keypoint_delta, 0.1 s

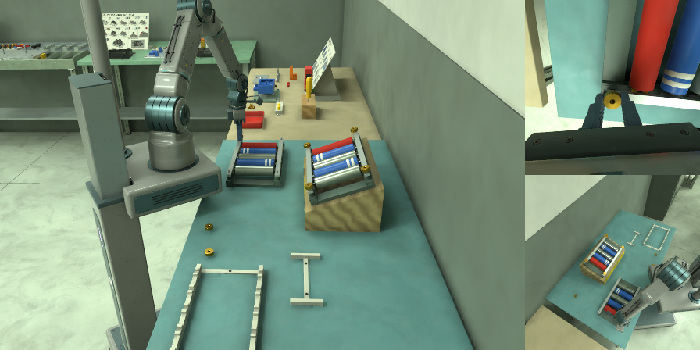R -114 721 1756, -1 100 0, 12 0 -99, 24. Base. Camera 1637, -1 46 89, 100 3 0

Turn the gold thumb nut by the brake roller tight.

R501500500514500476488500527
